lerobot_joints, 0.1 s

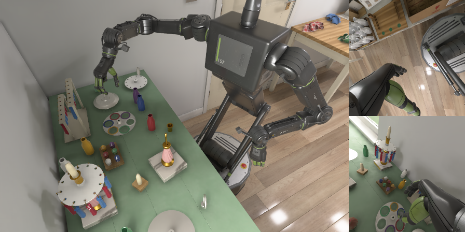R joints 67 71 -56 101 78 -66 27, 517 -342 1026, -2 18 -98, 100 8 -1, 51, tips 15 14 125, 24 80 125, 6 80 125, -10 40 66, -21 39 59. L joints -32 31 -14 125 15 -102 33, 84 268 698, -78 7 -62, -62 -20 76, 96, tips 15 12 123, 21 -106 124, 4 -106 125, -13 -107 122, -28 -104 102. Torso joints 431. Base. Camera 830 400 1630, -48 -49 -73, -71 70 -1
{"right_j1.pos": 66.9, "right_j2.pos": 70.6, "right_j3.pos": -56.1, "right_j4.pos": 101.0, "right_j5.pos": 78.5, "right_j6.pos": -65.9, "right_j7.pos": 27.3, "right_grip.pos": 53, "right_thumb_x.pos": 15.0, "right_thumb_y.pos": 13.8, "right_thumb_z.pos": 124.5, "right_index_x.pos": 23.6, "right_index_y.pos": 79.9, "right_index_z.pos": 125.2, "right_middle_x.pos": 6.3, "right_middle_y.pos": 80.1, "right_middle_z.pos": 125.2, "right_ring_x.pos": -9.8, "right_ring_y.pos": 39.8, "right_ring_z.pos": 66.1, "right_little_x.pos": -21.1, "right_little_y.pos": 38.9, "right_little_z.pos": 59.3, "left_j1.pos": -32.3, "left_j2.pos": 31.2, "left_j3.pos": -13.7, "left_j4.pos": 125.3, "left_j5.pos": 15.4, "left_j6.pos": -102.1, "left_j7.pos": 33.1, "left_grip.pos": 100, "left_thumb_x.pos": 15.1, "left_thumb_y.pos": 12.0, "left_thumb_z.pos": 123.1, "left_index_x.pos": 21.1, "left_index_y.pos": -105.7, "left_index_z.pos": 124.2, "left_middle_x.pos": 4.0, "left_middle_y.pos": -106.2, "left_middle_z.pos": 125.3, "left_ring_x.pos": -12.5, "left_ring_y.pos": -106.9, "left_ring_z.pos": 121.5, "left_little_x.pos": -28.1, "left_little_y.pos": -104.4, "left_little_z.pos": 102.2, "t1.pos": 431.3, "forward.pos": 0.0, "left.pos": 0.0, "turn_left.pos": 0.0}

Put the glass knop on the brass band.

{"right_j1.pos": 65.6, "right_j2.pos": 75.8, "right_j3.pos": -55.1, "right_j4.pos": 99.4, "right_j5.pos": 78.6, "right_j6.pos": -65.5, "right_j7.pos": 26.1, "right_grip.pos": 54, "right_thumb_x.pos": 15.1, "right_thumb_y.pos": 13.4, "right_thumb_z.pos": 124.6, "right_index_x.pos": 24.0, "right_index_y.pos": 80.2, "right_index_z.pos": 125.2, "right_middle_x.pos": 6.3, "right_middle_y.pos": 80.8, "right_middle_z.pos": 125.3, "right_ring_x.pos": -9.8, "right_ring_y.pos": 39.7, "right_ring_z.pos": 66.3, "right_little_x.pos": -21.3, "right_little_y.pos": 39.1, "right_little_z.pos": 58.8, "left_j1.pos": -32.2, "left_j2.pos": 31.2, "left_j3.pos": -13.7, "left_j4.pos": 125.3, "left_j5.pos": 15.3, "left_j6.pos": -102.2, "left_j7.pos": 33.1, "left_grip.pos": 100, "left_thumb_x.pos": 15.1, "left_thumb_y.pos": 12.0, "left_thumb_z.pos": 123.1, "left_index_x.pos": 21.1, "left_index_y.pos": -105.6, "left_index_z.pos": 124.2, "left_middle_x.pos": 4.0, "left_middle_y.pos": -106.2, "left_middle_z.pos": 125.3, "left_ring_x.pos": -12.5, "left_ring_y.pos": -106.9, "left_ring_z.pos": 121.5, "left_little_x.pos": -28.1, "left_little_y.pos": -104.4, "left_little_z.pos": 102.2, "t1.pos": 431.3, "forward.pos": -0.2, "left.pos": -0.1, "turn_left.pos": 0.0}
